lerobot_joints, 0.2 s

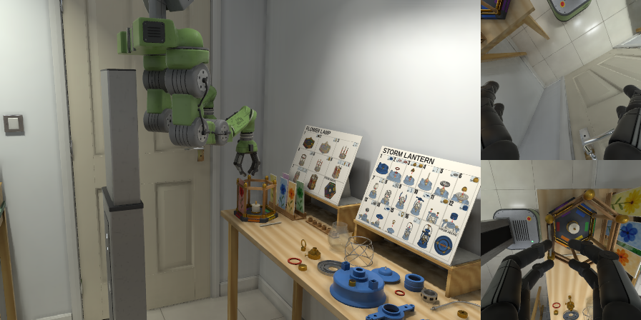R joints -42 1 70 32 43 -126 86, 447 130 1017, 4 1 -100, 100 1 4, 24, tips 18 -20 147, 18 20 147, -18 20 147, -18 -20 147. L joints 46 -6 93 21 53 -139 -25, 398 524 1095, 0 0 -100, -85 53 0, 126, tips 18 96 131, 18 -96 133, -18 -97 133, -18 96 132. Torso joints 837. Base. Camera -288 -1466 1431, 39 90 -20, 92 -40 2
{"right_j1.pos": -42.2, "right_j2.pos": 1.2, "right_j3.pos": 69.6, "right_j4.pos": 32.3, "right_j5.pos": 43.4, "right_j6.pos": -126.0, "right_j7.pos": 86.1, "right_grip.pos": 19, "right_thumb_x.pos": 18.4, "right_thumb_y.pos": -20.0, "right_thumb_z.pos": 146.8, "right_index_x.pos": 18.4, "right_index_y.pos": 19.6, "right_index_z.pos": 146.6, "right_middle_x.pos": -18.4, "right_middle_y.pos": 20.2, "right_middle_z.pos": 146.7, "right_ring_x.pos": -18.4, "right_ring_y.pos": -19.8, "right_ring_z.pos": 146.7, "left_j1.pos": 45.7, "left_j2.pos": -5.8, "left_j3.pos": 93.3, "left_j4.pos": 21.0, "left_j5.pos": 53.3, "left_j6.pos": -139.1, "left_j7.pos": -24.7, "left_grip.pos": 100, "left_thumb_x.pos": 18.4, "left_thumb_y.pos": 96.0, "left_thumb_z.pos": 130.9, "left_index_x.pos": 18.4, "left_index_y.pos": -95.7, "left_index_z.pos": 132.7, "left_middle_x.pos": -18.4, "left_middle_y.pos": -96.5, "left_middle_z.pos": 132.7, "left_ring_x.pos": -18.4, "left_ring_y.pos": 96.5, "left_ring_z.pos": 132.3, "t1.pos": 837.4, "forward.pos": 0.0, "left.pos": 0.0, "turn_left.pos": 0.0}

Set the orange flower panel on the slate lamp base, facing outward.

{"right_j1.pos": -37.7, "right_j2.pos": 5.3, "right_j3.pos": 66.7, "right_j4.pos": 31.4, "right_j5.pos": 42.4, "right_j6.pos": -125.0, "right_j7.pos": 80.9, "right_grip.pos": 19, "right_thumb_x.pos": 18.4, "right_thumb_y.pos": -20.3, "right_thumb_z.pos": 146.7, "right_index_x.pos": 18.4, "right_index_y.pos": 19.7, "right_index_z.pos": 146.7, "right_middle_x.pos": -18.4, "right_middle_y.pos": 21.2, "right_middle_z.pos": 146.6, "right_ring_x.pos": -18.4, "right_ring_y.pos": -20.7, "right_ring_z.pos": 146.8, "left_j1.pos": 45.6, "left_j2.pos": -5.7, "left_j3.pos": 93.2, "left_j4.pos": 21.0, "left_j5.pos": 53.2, "left_j6.pos": -139.1, "left_j7.pos": -24.6, "left_grip.pos": 100, "left_thumb_x.pos": 18.4, "left_thumb_y.pos": 96.0, "left_thumb_z.pos": 131.0, "left_index_x.pos": 18.4, "left_index_y.pos": -96.9, "left_index_z.pos": 131.8, "left_middle_x.pos": -18.4, "left_middle_y.pos": -96.7, "left_middle_z.pos": 132.5, "left_ring_x.pos": -18.4, "left_ring_y.pos": 96.8, "left_ring_z.pos": 132.1, "t1.pos": 837.4, "forward.pos": 0.0, "left.pos": 0.0, "turn_left.pos": 0.0}
